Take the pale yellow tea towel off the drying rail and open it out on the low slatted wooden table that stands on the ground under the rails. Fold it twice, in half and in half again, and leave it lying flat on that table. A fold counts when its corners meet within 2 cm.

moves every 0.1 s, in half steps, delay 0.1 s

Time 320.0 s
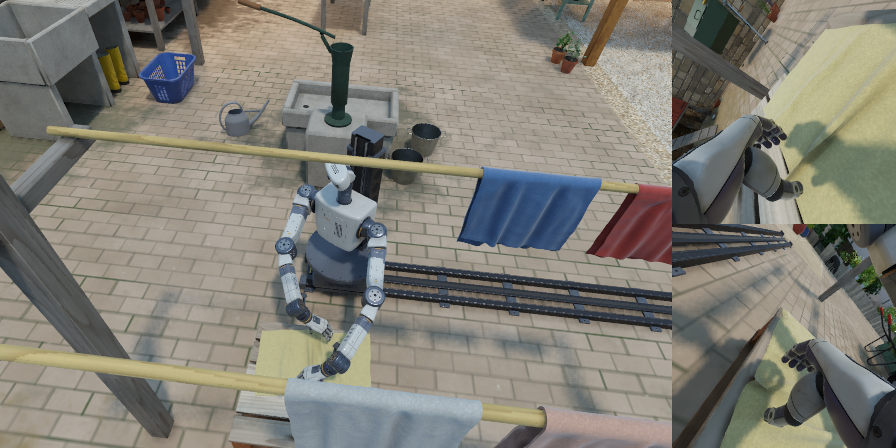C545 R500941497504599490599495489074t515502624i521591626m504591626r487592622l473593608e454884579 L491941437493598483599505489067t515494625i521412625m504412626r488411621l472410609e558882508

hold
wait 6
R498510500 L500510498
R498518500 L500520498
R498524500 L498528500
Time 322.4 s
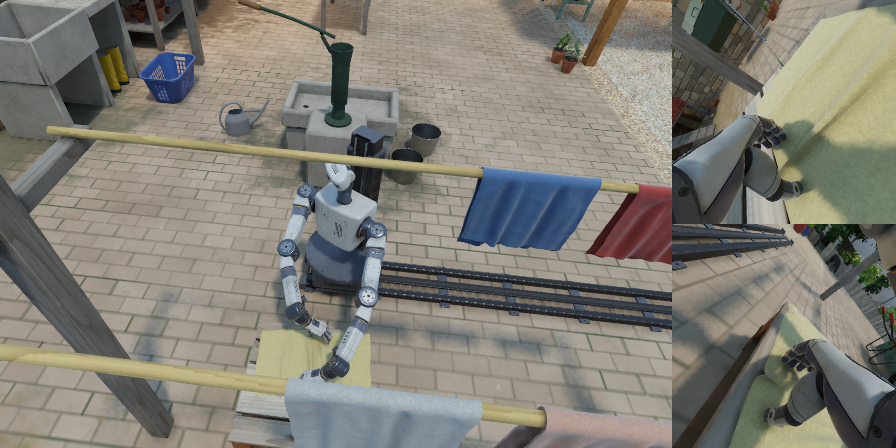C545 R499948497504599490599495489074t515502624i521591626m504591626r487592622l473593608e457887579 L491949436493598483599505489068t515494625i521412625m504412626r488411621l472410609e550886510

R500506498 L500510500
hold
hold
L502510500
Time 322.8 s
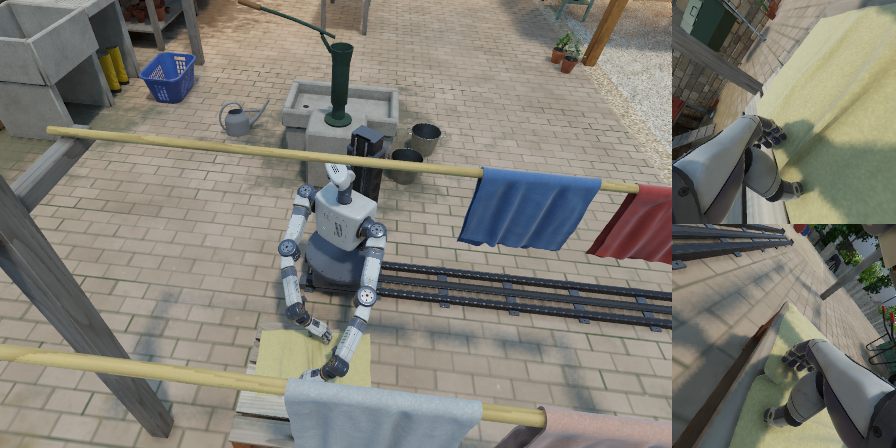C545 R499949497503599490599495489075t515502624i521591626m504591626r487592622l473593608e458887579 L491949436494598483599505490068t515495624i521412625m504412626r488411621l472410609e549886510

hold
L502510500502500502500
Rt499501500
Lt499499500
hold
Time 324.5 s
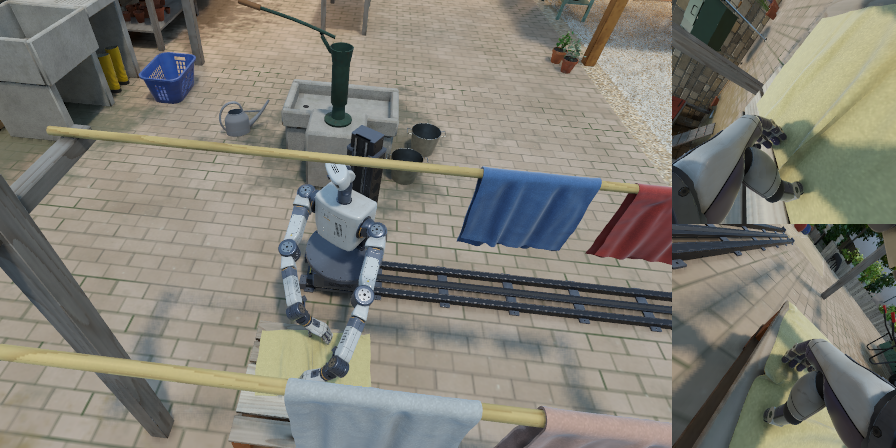C545 R499949497503599490599496489075t515502625i521591626m504591626r487592622l473593608e458887579 L491949436494598484599505490068t515495624i521412625m504412626r488411621l472410609e546885511

Rl500496501 Lt500494500m500505500l500505500
Ri500496500m500495500r500495500l500494501 Lt500494500i500505500m500505500r500505500l500505500
R500506500t500503500i500496500m500495500r500495500l500494500 Lt500494500i500505500m500505500r500505500l500505500
Ri500496500m500495500r500495500l500495500 Lt500494500i500505500m500505500r500505500l500505500
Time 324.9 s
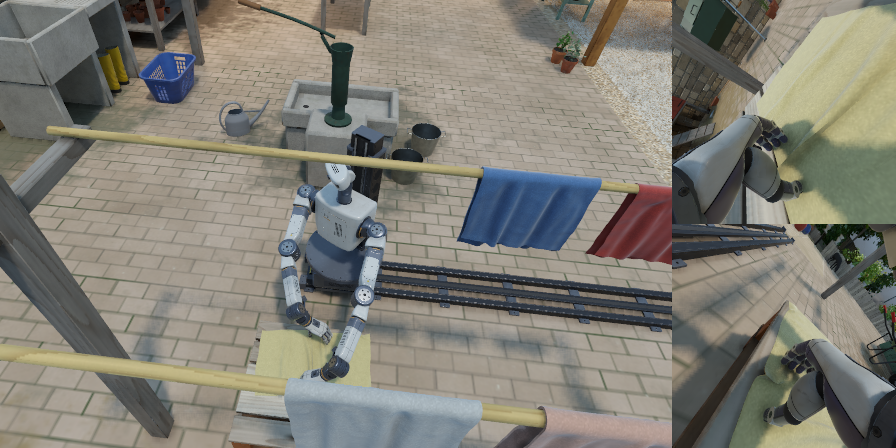C545 R499949497503599490599496489070t515502625i521587626m504586626r487586622l473588609e458887579 L491949436494598484599505490060t515493624i521418625m504417625r488417621l472416609e546885511

Rt500504500i500496500m500495500r500495500l500496500 Lt500498500i500505500m500505500r500505500l500505500
Ri500496500m500495500r500495500l500495500 Li500505500m500504500r500505500l500505500
Rt499504500i500495500m500495500r500495500l500495500 Li500505500m500504500r500504500l500505500
Rt500505500i500495500m500494500r500495500l500495500 Li500505500m500504500r500504500l500505500
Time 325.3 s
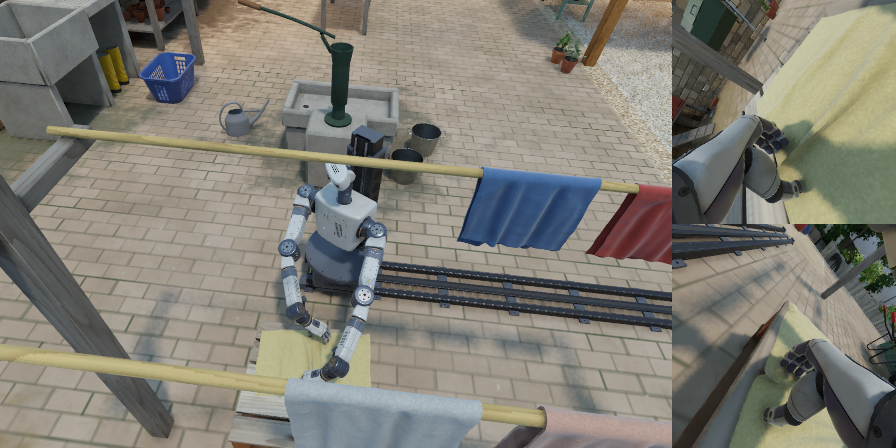C545 R499949497503599490599496489063t515503625i521582626m504580626r487580622l473581609e458887579 L491949436494598484599505490054t514493624i521425625m504424625r488424621l472423609e546885511

Rt500505500i500495500m500494500r500495500l500495500 Li500505500m500504500r500504500l500505500
R500508500t500506500i500494500m500494500r500495500l500495500 Li500505500m500504500r500504500l500505500
Rt500506500i500494500m500494500r500495500l500495500 Li500505500m500504500r500504500l500505500
Rt500506500i500494500m500494500r500495500l500495500 L500510502i500505500m500504500r500504500l500505500
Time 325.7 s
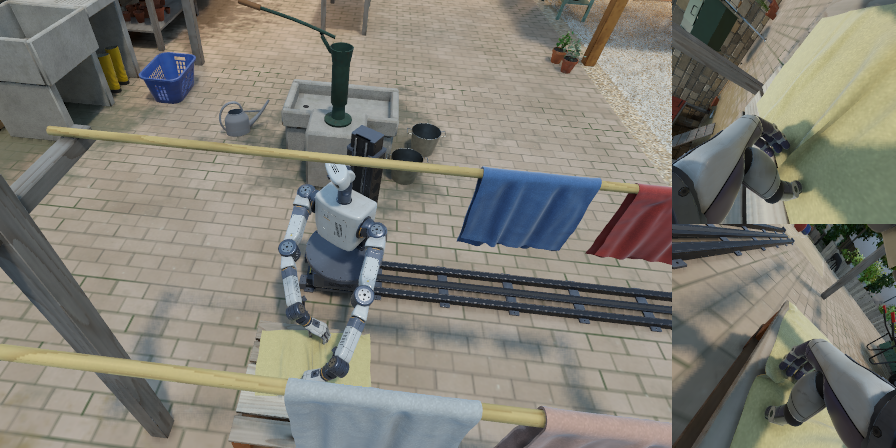C545 R499949497503599490599496489054t515505624i521575626m504572626r487573622l473574609e458887579 L491949436494598484599505490048t514493624i521431625m504429625r488429621l472429609e546885511

Rt500507500i500494500m500494500r500495500l500495500 Li500505500m500504500r500504500l500505500
Rt500507500i500494500m500494500r500495500l500495500 Li500505500m500504500r500504500l500505500
Rt501508500i500494499m500494499r500495500l500495500 Li500505500m500504500r500504500l500505500
Rt501508500i500494499m500494499r500495500l500495500 Li500505500m500504500r500504500l500505500
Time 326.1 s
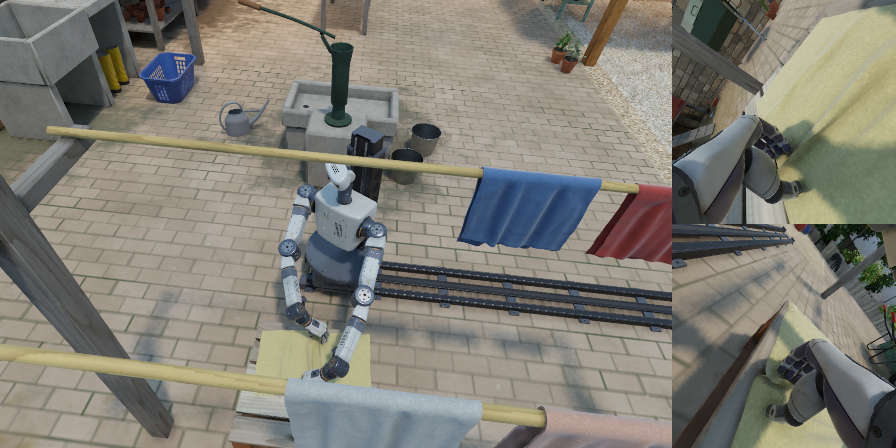C545 R499949497503599490599496489043t514508624i521567626m504565626r487567622l472568609e458887579 L491949436494598484599505490042t514493624i521437625m504434625r488434621l472436609e546885511

Rt501509500i500495500m500494500r500495500l500495500 L500512502i500505500m500504500r500504500l501505500
Rt501509500r500495500l500495500 Li500505500m500504500r500504500l501505500
Rt501509500i500496500m500495500r500495500l500495500 Li500505500m500504500r500504500l500505500
Rt501509500i500495500m500494500r500495500l500495500 Li500506500m500504501r500504500l500505500
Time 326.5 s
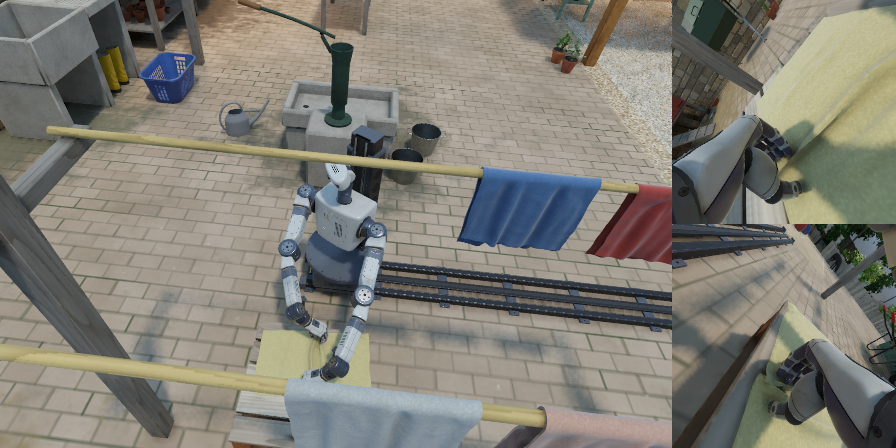C545 R499949497503599490599496489031t514513624i521561625m504558626r487561622l472561609e458887579 L491949436493598484599505490037t514494624i521443626m504439625r488439621l473442609e546885511

Rt501509500i500495500m500494500r500495500l500495500 Li500507499m500504500r500504500l500505500
Rt501509500i500495500m500494500r500494500l500495500 Li500507499m500505500r500504500l500505500
Rt501509500i500495500m500494500r500494500l500495500 Li500506499m500506500r500504500l500504500
Rt501509500i500495500r500494500l500494500 L502514500m500505500r500504500
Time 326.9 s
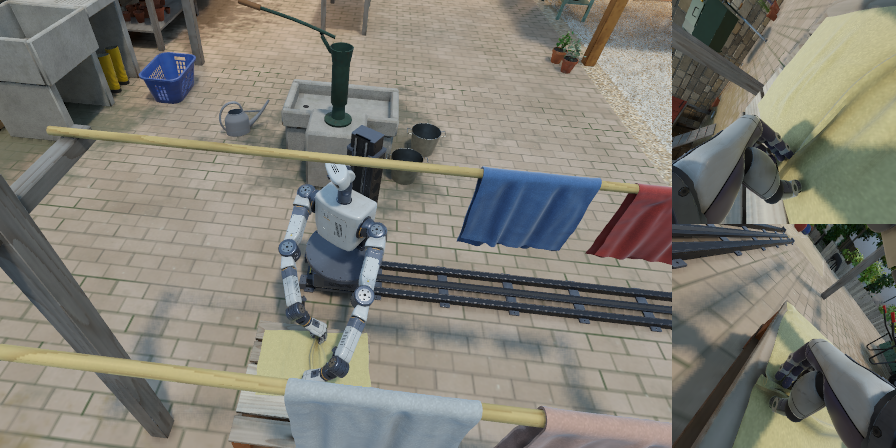C545 R499949497503599490599496489019t514519624i521555626m504551626r487554622l472555609e458887579 L491949436493598484599505490030t514492624i521450625m504444625r488444621l472449609e546885511

Rt501510499i500494499m500497499r500495500 Lm500506500r500504500
Rt501511500i500494499 L502512502m500506500r500504500
Rt501509500 L502512502t502479499i499505498m500503498r500505500
Rt501509500 Lt503462493i498512494m500506496
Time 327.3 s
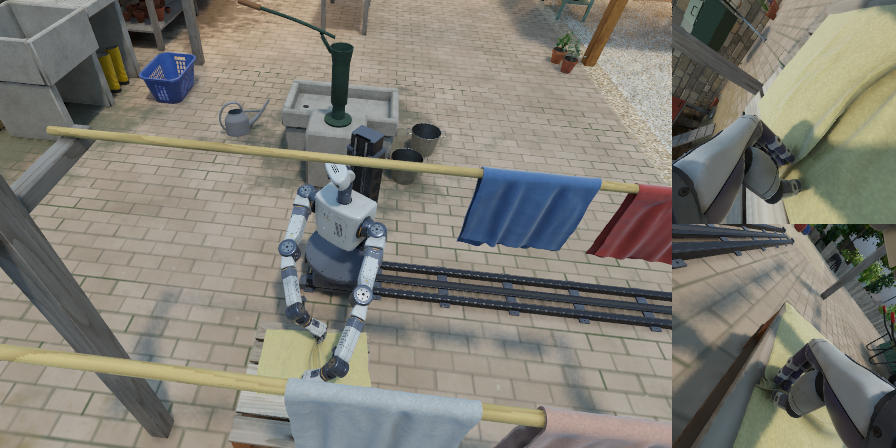C545 R499949497503599489599496489005t514527625i521549625m504546625r487548622l472549609e458887579 L491949436494598484599505490023t514492624i521455624m504452626r488449621l472451609e545885511

R502508502t501510499 Lt505449484i497518490m501509494
Rt501511499 Lt505461484m501510495
Rt502511499 Lt505463484
Rt503517495i499495498m501497498 L500510500t506464484m501505498
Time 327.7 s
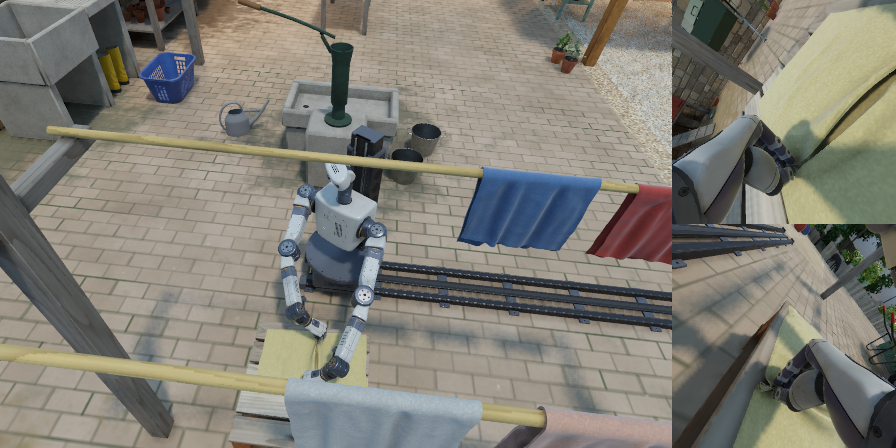C545 R499948497503599489599496489000t513532626i521546624m504547625r487547622l472549609e457887579 L491949436493598484599505490000t514470623i521458623m504459621r488453621l472451609e546885511

Rt505532487i498487494m501492496 L500512500i497517490m501506497
Rt507544476i497479489m501488493 Lt506464483
R502506500t508545475i497478488
R502506500i497479488
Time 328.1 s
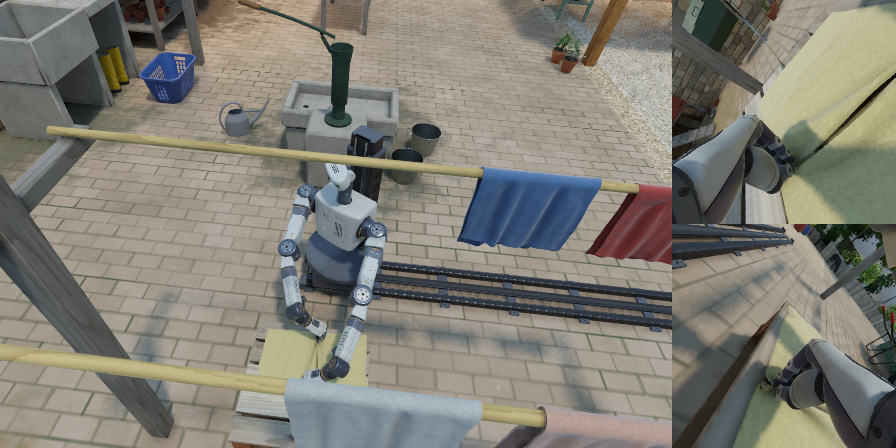C545 R499949497503599489599496489000t513535625i521546624m504547625r487547622l472549609e457887579 L491949436493598484599505490000t514468623i521457623m504458623r488453621l472451609e544885511

R502508500
hold
hold
Le520506497
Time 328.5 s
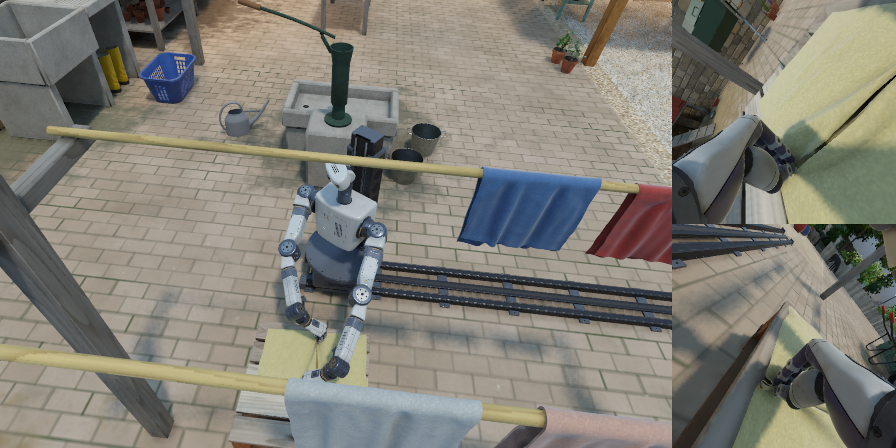C545 R499949497504599489599495489000t514536625i521547625m505548626r487547622l472549609e458887579 L491949436493598484599505490000t514468623i521456623m504458623r488453621l472451609e543885512

Rm500487492
hold
hold
hold
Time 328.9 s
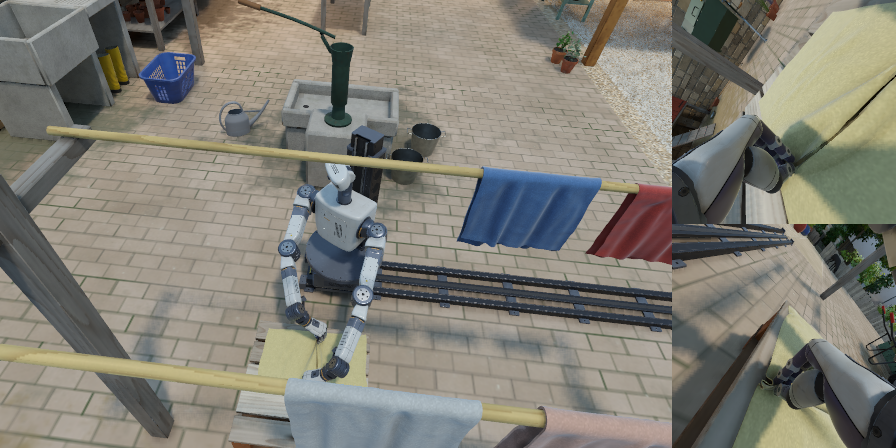C545 R499949497504599489599495489000t513536625i521547625m504548626r487547622l472549609e457888579 L491949436493598484599505490000t514468623i521456623m504458623r488453621l472451609e546885511

hold
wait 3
R502500502 L500502502500500500500
R502490502498498500500 L500494504498500500500
R502478502496500500500 L502482504496500500500
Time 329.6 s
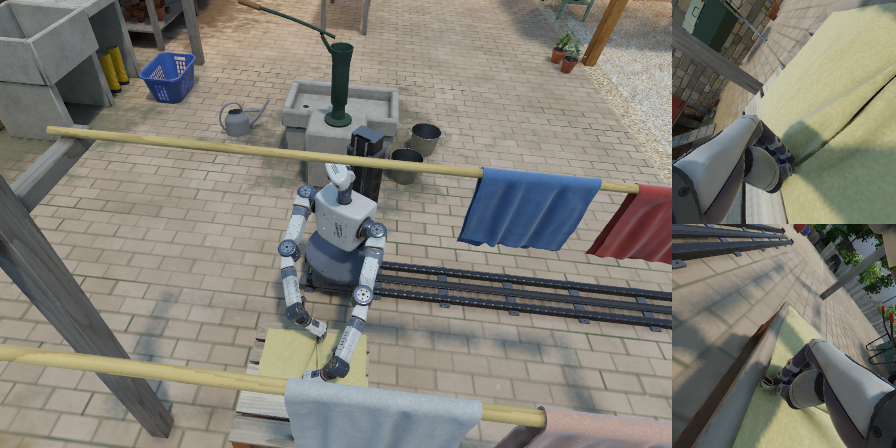C545 R499949497504599489599495489000t513537625i521547625m504548626r487547622l472549609e457888579 L491949436493598484599505490000t514468623i521456623m504458623r488453621l472451609e547885511

R502466502496500500500 L500470504
R502452502494500498500 L500458502496500502500t504471488i498515492m501505497
R504442500492500498500 L500452502494500502500t503479492i498511494m501503498
R502442498492500500500 L502454502494500500500t503486495i499508496m500501499
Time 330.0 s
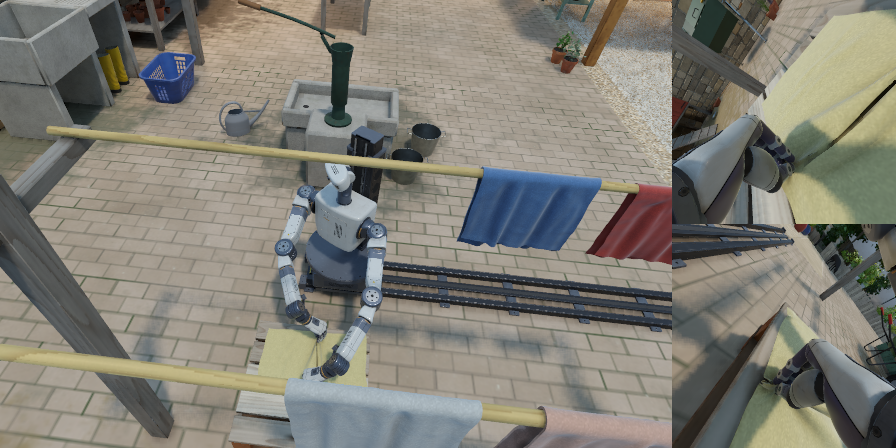C545 R499945497503599487599495490000t513538624i522546624m504548626r487547622l472549609e452887580 L491945436493598482599505490000t514467623i521456624m504457623r488453621l472451609e557883508

R502440498492500500500 L500452502494500500500m500502499
R500442496492500500500 L500450502494500500500t502486496
R498446496492500498500t508540477 L502456502
R498456494 L500466502496500502500t502482494i497510495m501504498
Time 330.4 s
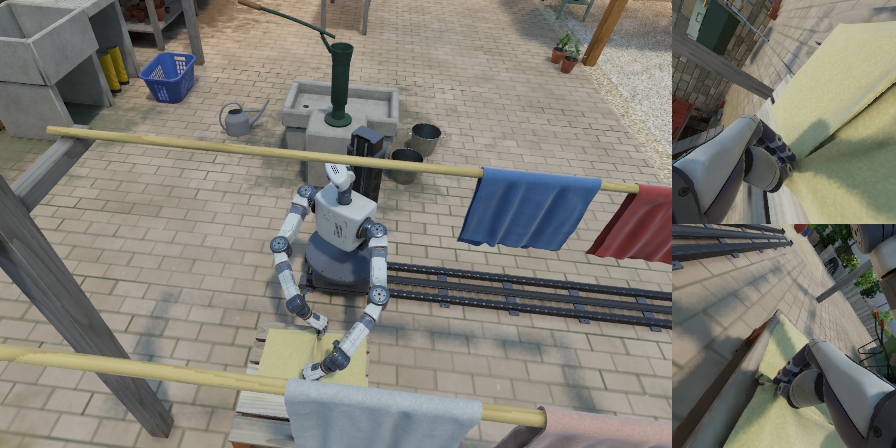C545 R499937498503599483599495490000t513539624i522547624m504548626r487547622l472549609e447884581 L491936436493597478599505490000t515467623i523455624m504456624r488453621l472451609e564879507

Lt503478491i496512494m501505497
Lt504475489i497515492m501506496
Lt505472487i499518491m500507496
R498488496 Lt505468484i497519489m500509494
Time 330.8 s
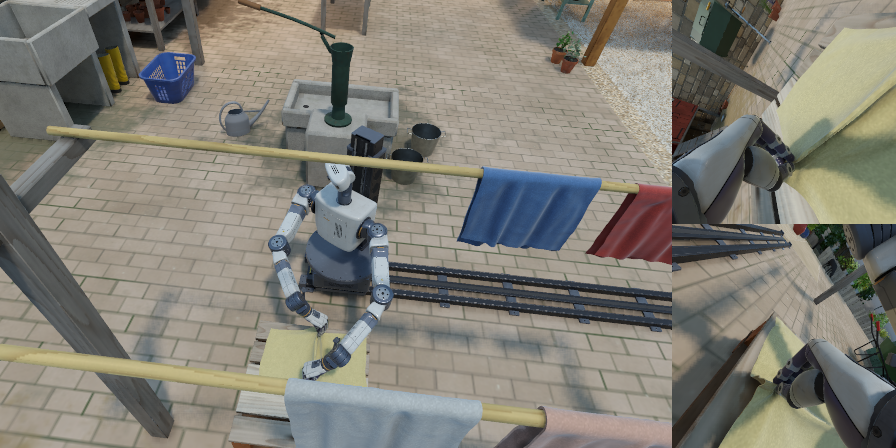C545 R499933497504598482599494490000t512539624i522547625m504549626r487547622l472549609e445882581 L491932436492597476599506490000t515466623i521454624m505455624r488453621l472451609e566877507

Lt505466482i497520488
hold
Lt505467483i497521488
hold
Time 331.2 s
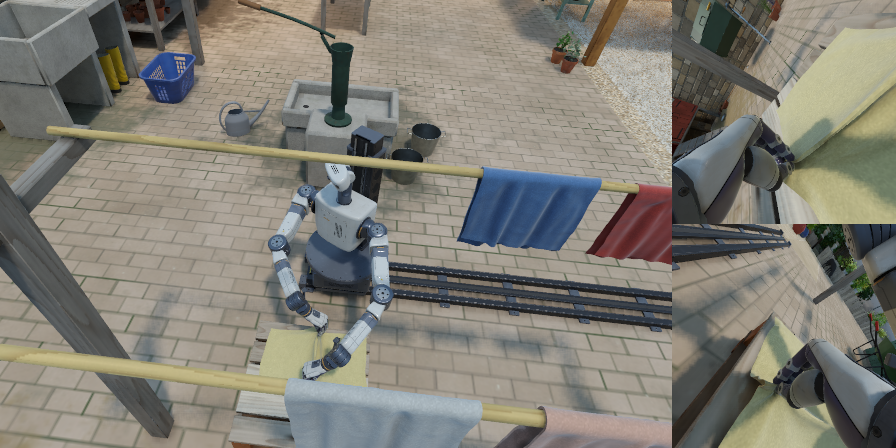C545 R499933497504598481599494490000t512539624i522547624m504549626r487547622l472549609e445882581 L491932437492597476599506490000t515465622i521453624m504456624r488453621l472451609e566877507

hold
hold
hold
hold
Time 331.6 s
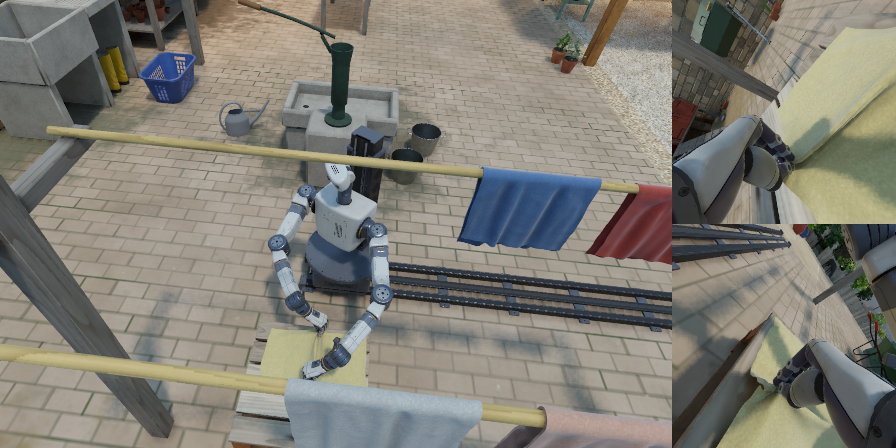C545 R499932497504598481599494490000t512540624i521546624m504550626r487547622l472549609e445882581 L491932437492597476599506490000t515465622i521454624m504456624r488453621l472451609e566877507

Rt508535481i497482490m501486492
Rt506528487i497486493m501488494
Rt505520492i498490495m501491495
Rt505518493i498491496m500491496
hold
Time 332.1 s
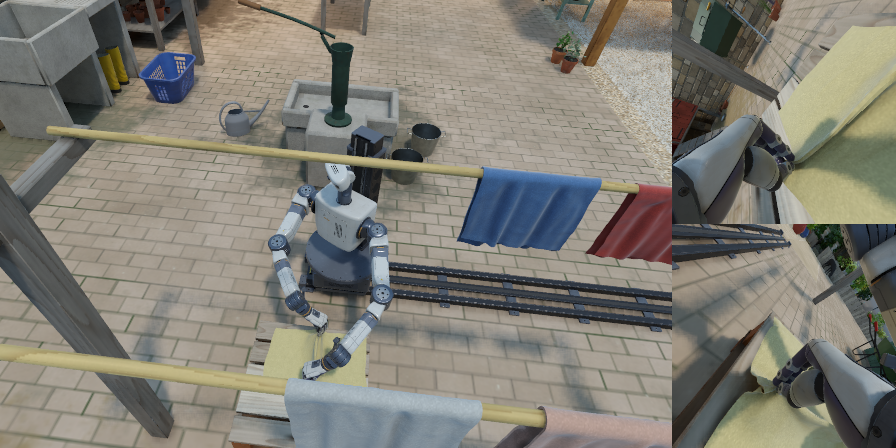C545 R499931497504598481599494490000t512540624i522546624m504550627r487547622l472549609e445882581 L491932437492597476599506490000t515465622i521454624m504456624r488453621l472451609e566877507

hold
hold
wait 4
R490486504498502502500e480484507 L488486504500500502500
R478470509 L476470509498500504500
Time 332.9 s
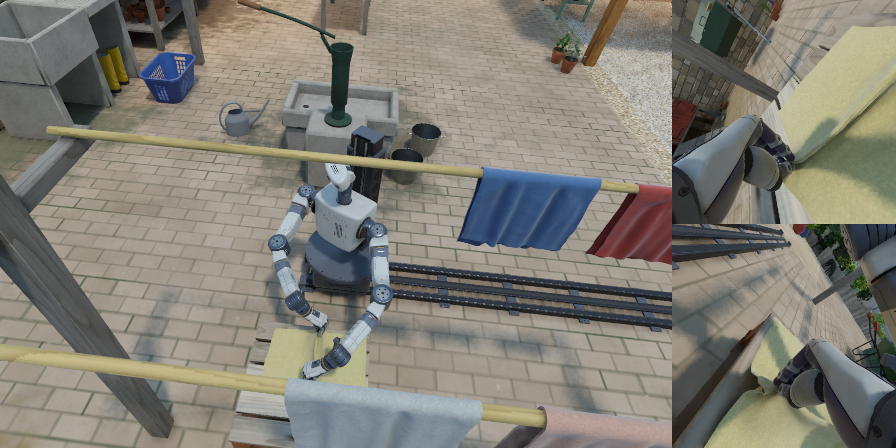C545 R499931497504598481599494490000t511540624i521546624m502549627r487547622l472549609e445882581 L491932437492597476599506490000t515465622i521454624m504456624r488453621l472451609e566877507

R464452515496502500500t506521492i499489495 L464452513496500508500e506476498
R456438517496500500500t505522490i499488494m503489494 L458440517494500510500
R455436519494500500500t505519491m503489494 L454436517494500512500
R452436517t505514494i500491496m502490494 L450436517494500512500
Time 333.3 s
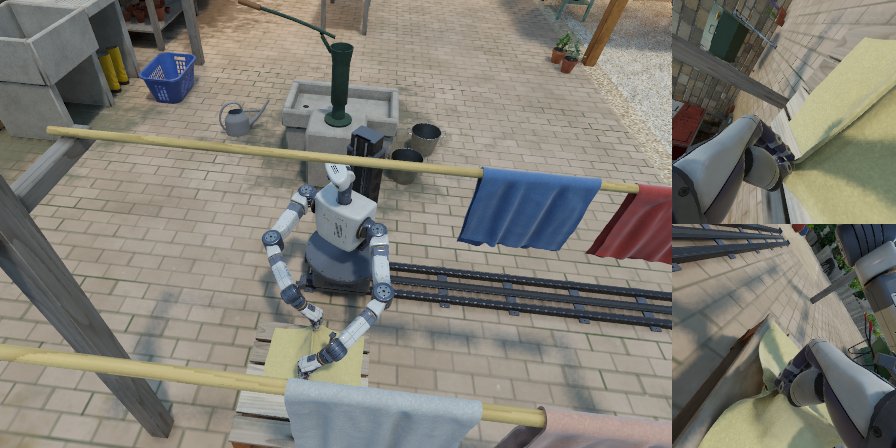C545 R492923500503598478599495490000t512544623i520545624m504551628r487547622l472549609e437877584 L484923439487596474599510489000t515465622i521454624m504456624r488453621l472451609e567874507

R448436515496500500500i500492496 L446436516496498512500
R446438514496500502500e461464523 L442436514496500512500
R440440510496500502500t506516494i500491496m501488494 L440442510496500514500
R434442508 L436444508496500514500
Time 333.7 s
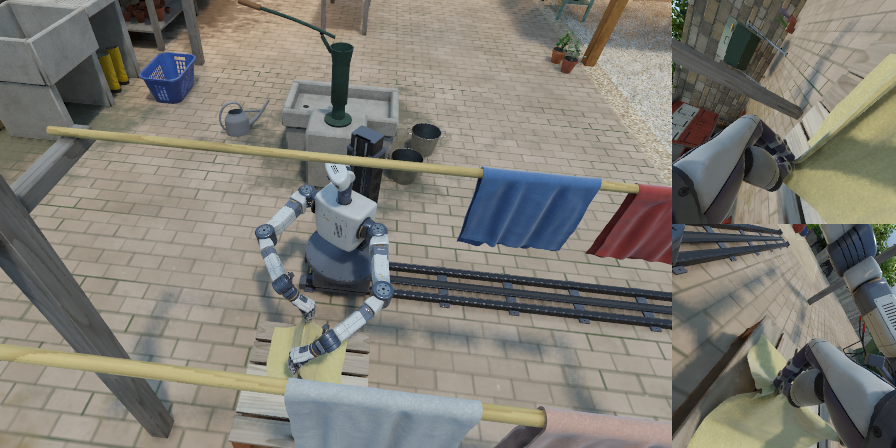C545 R483911502502597475599495490000t511545622i521544623m504553628r487547622l472549609e429872588 L473911442480594471598518489000t515465622i521454624m504456624r488453621l472451609e565870506

R432446508498500500500t506513495i498493497m501488494 L432448508498498514500
R430448508498500502500 L432448510498498514500
R432448508 L434448508498498514500e458482503
R434446508498500502500 L434446508498500514500e454480507
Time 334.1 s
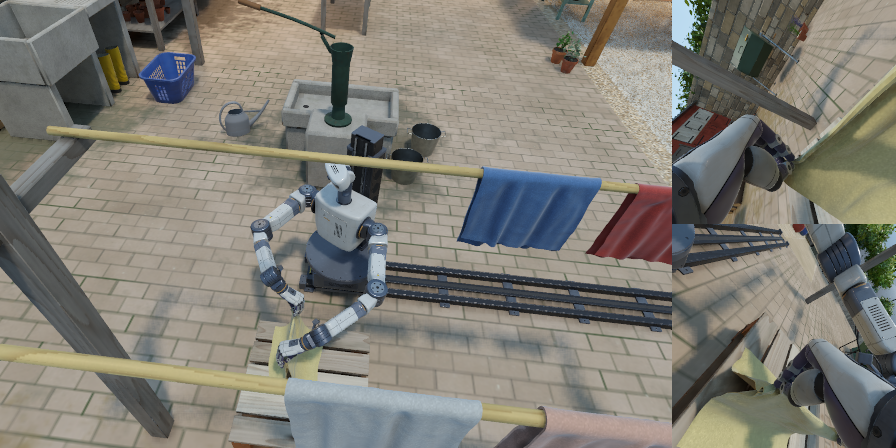C545 R470900503501596473599496490000t510545622i519543623m502552628r487547622l472549609e423867592 L460901443471591470596527490000t515465622i521454624m504456624r488453621l472451609e558868507

R438440508r501498498 L438442508498500514500
R442438508498502502500 L444438508496498514500
R450432507500502504500e496458506 L452432505496498514500
R460430505500500506500e504452504 L460432505498498514500
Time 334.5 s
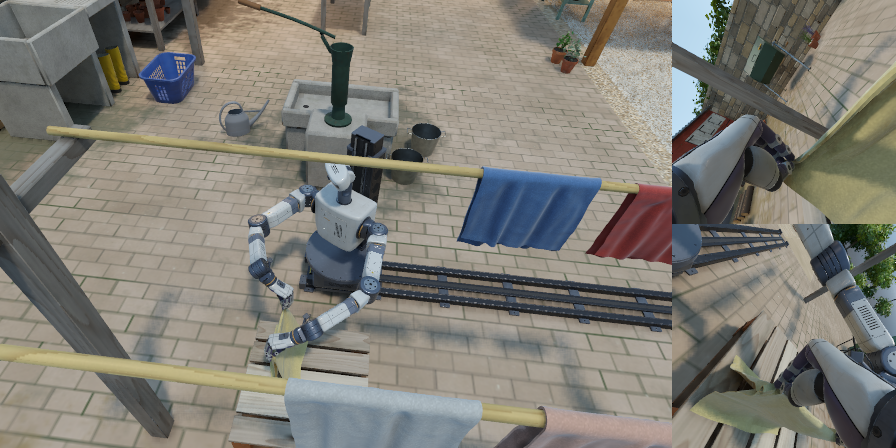C545 R458889505500596472599497489000t509545622i519543623m502553629r488545620l472549609e420861595 L449889444464587468593535490000t515464622i521454624m504456624r488453621l472451609e550864508

R470436503500500506500t508515494i501493497r500501500e508454502 L470438503498500512500
R476444503500500504500m503487493 L476446503498498510500
R486468502t507512495i500494497m503488493 L486468502
R494486500t506512495i499496498r500501501 L494486500500500502500
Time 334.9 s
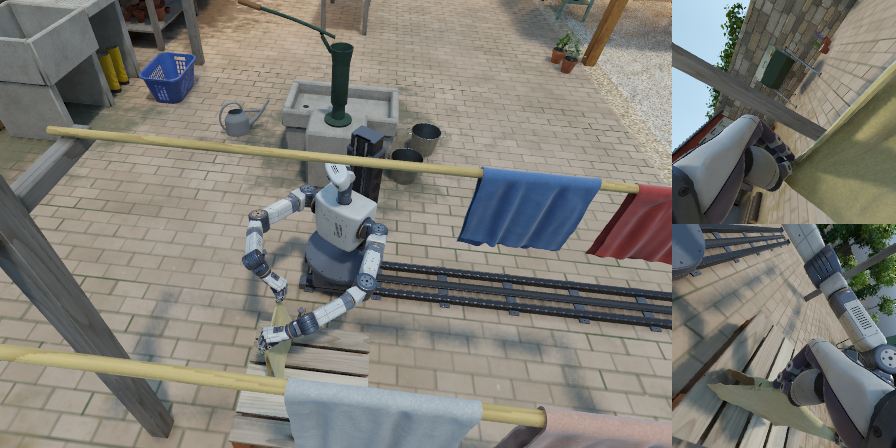C545 R452878506497596472599500489000t511546622i521541622m504554629r488546620l472549609e421853595 L443878445458584467590542490000t515464622i521454624m504456624r488453621l472451609e545861509

R500498500500500502500
hold
R500500500
hold
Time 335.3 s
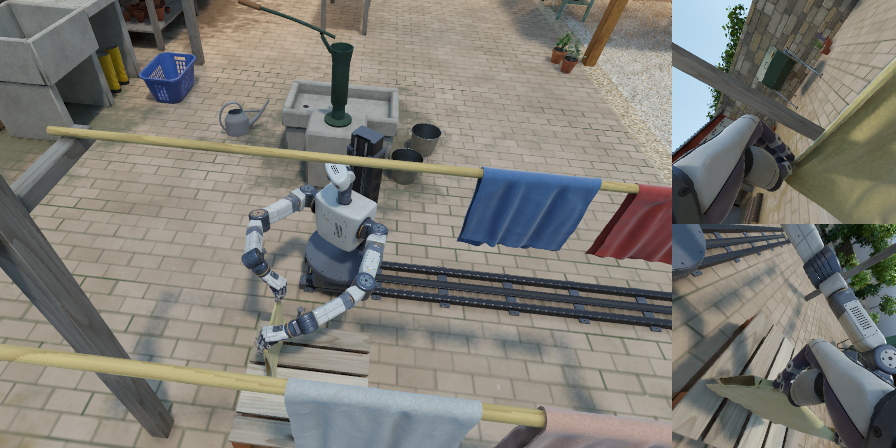C545 R452877506496596472599501489000t511547622i521541622m505554629r488547621l472549609e422852595 L443877445457584467590542490000t515464622i521454624m504456624r488453621l472451609e544860509

hold
hold
Rt506513494i498495497m500486493r500499499
Rt505511495i498496498m500487493
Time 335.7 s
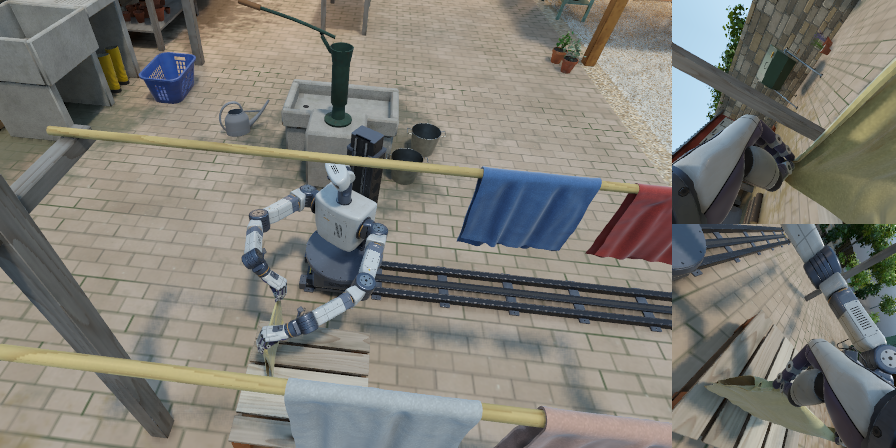C545 R452877506496596472599501489000t511547621i521541622m505554629r488547621l472549609e422852595 L442877445457584467590542490000t515464622i521454624m504456624r488453621l472451609e544860509

hold
Rr500501500
Ri501496498
hold
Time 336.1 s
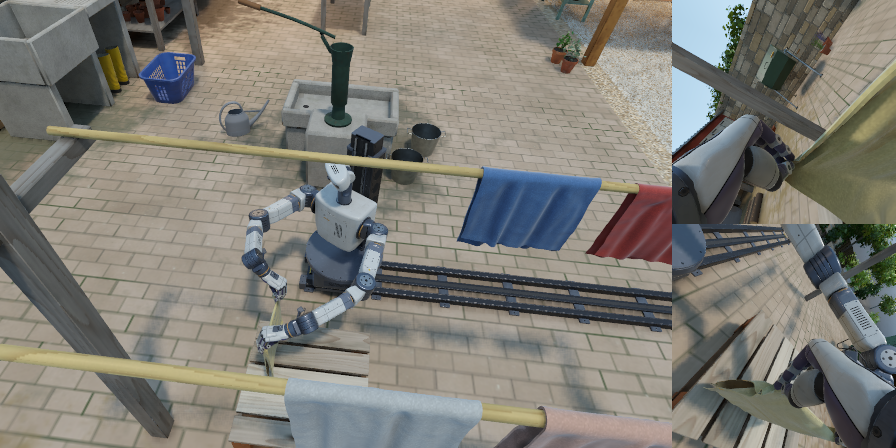C545 R452877506496596472599501489000t509546621i519541622m505554629r488546620l472549609e422852595 L443877445457584467590542490000t515464622i521454624m504456624r488453621l472451609e544860509

hold
Rt507511496r500501500
hold
hold
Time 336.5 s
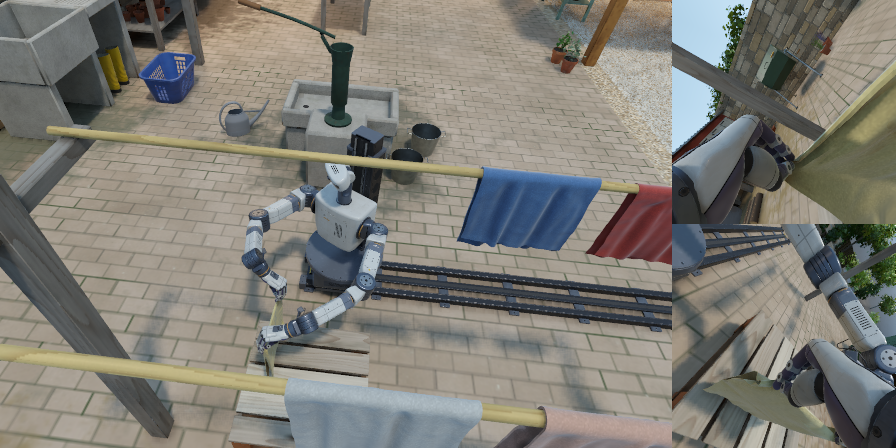C545 R452877506496596472599501489000t510548621i521540621m505554629r488547620l472549609e422852595 L443877445457584467590542490000t515464622i521454624m504456624r488453621l472451609e544860509

Rr499501500
hold
hold
hold
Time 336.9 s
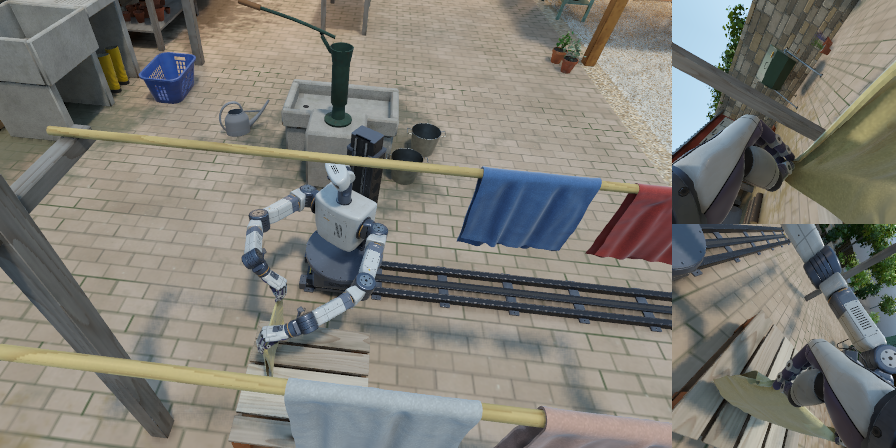C545 R452877506496596472599501489000t510548621i521540622m505554629r488548620l472549609e422852595 L443877445457584467590542490000t515464622i521454624m504456624r488453621l472451609e544860509

hold
hold
hold
hold
